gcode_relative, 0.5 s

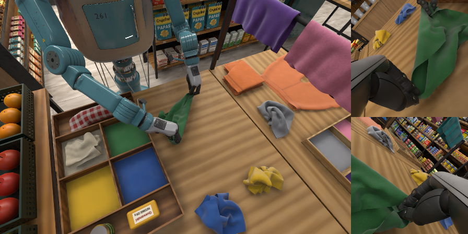R 658 58 798, 21 25 -94, 61 72 33, 0, tips 15 43 124, 23 50 126, 3 47 124. L 464 239 793, 0 0 -100, -100 1 0, 0, tips 12 -39 124, 21 -49 125, 5 -49 124. Base. Camera 889 -71 1379, -47 26 -85, 42 91 4

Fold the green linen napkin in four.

T1 G91 G1 X-2.2 Y2.2 Z-7.0 A-0.7 B0.1 C0.1 S0.2
T2 G91 G1 X1.5 Y-1.0 Z-7.8 A0.0 B-0.4 C0.0 S0.0
